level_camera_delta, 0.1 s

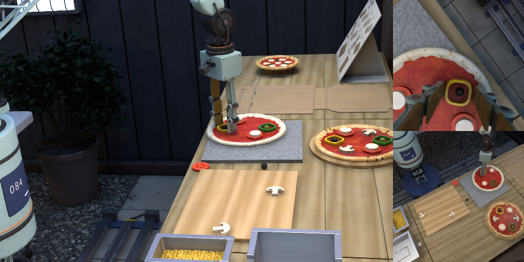R 34 736 1814, 0 100 0, -57 0 83, 63. Camera 780, -3 39 92, 100 8 0

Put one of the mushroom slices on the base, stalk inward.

R500495500500500500509
